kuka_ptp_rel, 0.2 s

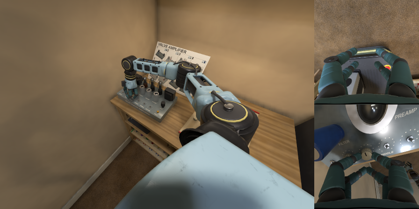R joints 72 48 -75 70 89 -82 -150, 565 -294 900, 2 21 -98, -98 18 2, 18, tips 18 -17 130, 19 17 130, -19 5 126, -19 -5 126. L joints -1 30 -87 42 -152 13 50, 51 316 418, -10 0 -99, 98 -17 -10, 40, tips 19 28 131, 19 -28 131, -19 -28 131, -19 27 131. Torso joints 703. Base. Head -47 50. Camera 103 -56 1399, 44 -47 -77, -73 -68 0

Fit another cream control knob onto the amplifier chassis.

R: PTP_REL {A1 -0.22, A2 -0.52, A3 -0.52, A4 -1.11, A5 0.13, A6 0.69, A7 -0.64}
R: GRIP(3.2)
L: PTP_REL {A1 0.09, A2 0.08, A3 -0.09, A4 0.19, A5 0.14, A6 0.17, A7 -0.05}
L: GRIP(40.1)
